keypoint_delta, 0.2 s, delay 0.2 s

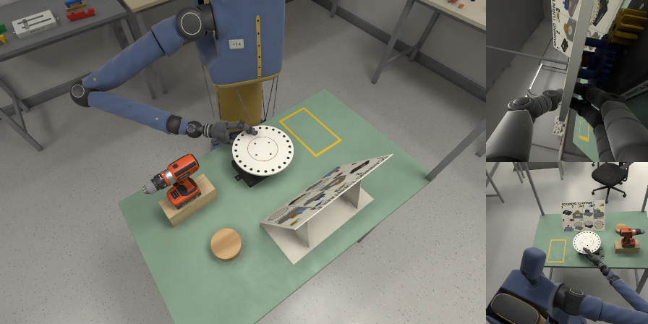R 12 897 729, 97 -8 -21, 5 99 -15, 2, tips 0 -13 176, 15 13 177, -15 10 177. Base. Camera 1853, -3 83 55, 100 3 0

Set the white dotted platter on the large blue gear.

R500509500500503499500494500t500525486i500479491m500491497
